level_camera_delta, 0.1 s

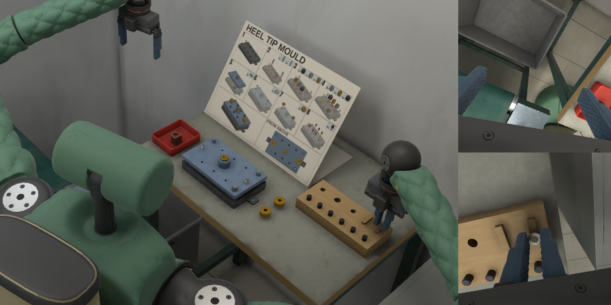R 446 1220 1144, 0 100 0, 69 0 -72, 14. L -193 1099 1682, 0 100 1, 84 0 -54, 110. Camera 1283, 4 66 75, 100 -6 0

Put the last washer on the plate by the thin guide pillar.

R497478501500500500497 L500500500
